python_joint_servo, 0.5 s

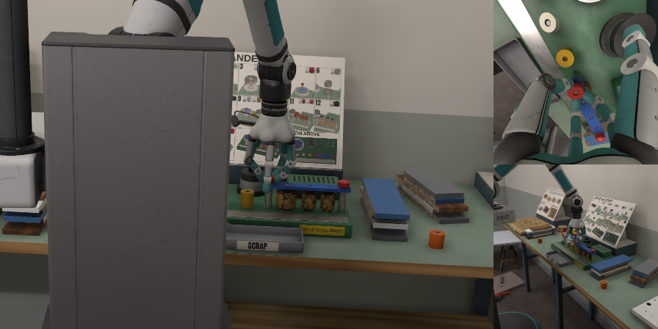R joints 35 40 107 0 33 49, 480 -293 82, 0 0 -100, 10 -99 0, 22, tips 0 -19 146, 99 -32 140, 12 15 146, -11 16 146, -99 -32 140. Torso joints 830. Base. Camera -1178 -19 646, 94 -12 -31, -11 -99 5
arm.servo_j([0.611, 0.706, 1.866, 0.000, 0.568, 0.859])
arm.gripper.move(0.022)
arm.move_thumb(0.000, -0.019, 0.146)
arm.move_index(0.099, -0.032, 0.140)
arm.move_middle(0.012, 0.015, 0.146)
arm.move_ring(-0.011, 0.016, 0.146)
arm.move_little(-0.099, -0.032, 0.140)
torso.move(0.830)
base.move(0.000, 0.000, 0.000)

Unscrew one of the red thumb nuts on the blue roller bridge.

arm.servo_j([0.613, 0.703, 1.868, 0.004, 0.567, -0.194])
arm.gripper.move(0.008)
arm.move_thumb(0.000, -0.004, 0.138)
arm.move_index(0.090, -0.030, 0.145)
arm.move_middle(0.003, 0.005, 0.139)
arm.move_ring(-0.004, 0.006, 0.140)
arm.move_little(-0.091, -0.030, 0.145)
